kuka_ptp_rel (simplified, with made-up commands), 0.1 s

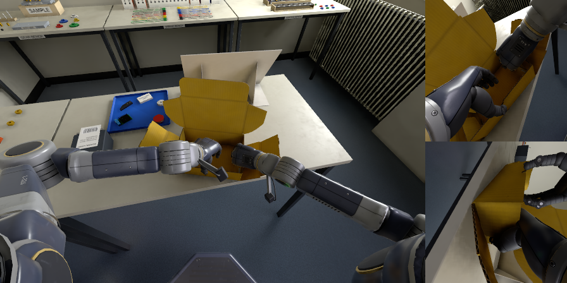R joints 66 54 -113 105 25 -25 -35, 506 -110 880, 76 -9 -65, 11 99 -1, 0, tips 15 36 124, 23 47 124, 6 47 125, -11 43 56, -22 42 51. L joints 34 70 -100 115 31 -67 61, 431 6 936, 7 -3 -100, -87 49 -8, 57, tips 15 -11 124, 21 -83 125, 4 -83 125, -12 -83 122, -27 -86 109. Torso joints 609. Base. Head 0 52. Camera 109 0 1463, 62 0 -79, 0 -100 0

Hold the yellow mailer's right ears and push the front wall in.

L: PTP_REL {A1 -0.42, A2 -0.09, A3 0.20, A4 -1.02, A5 0.17, A6 0.51, A7 -0.39}
L: GRIP(56.7)
